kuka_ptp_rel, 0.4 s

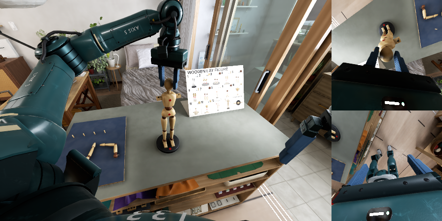R joints 94 37 -60 121 -69 116 -90, 326 -133 363, 0 0 -100, 0 -100 0, 110. L joints 107 49 -86 91 -79 106 -130, 480 260 351, 1 0 -100, -9 100 0, 42. Torso joints 491. Base. Head 31 38. Camera 103 45 571, 67 41 -62, 52 -86 0

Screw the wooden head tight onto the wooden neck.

R: PTP_REL {A1 -0.03, A2 -0.02, A3 -0.03, A4 -0.01, A5 -0.05, A6 -0.02, A7 -0.01}
L: PTP_REL {A1 2.37, A2 0.00, A3 -3.37, A4 0.03, A5 1.41, A6 -1.65, A7 46.32}
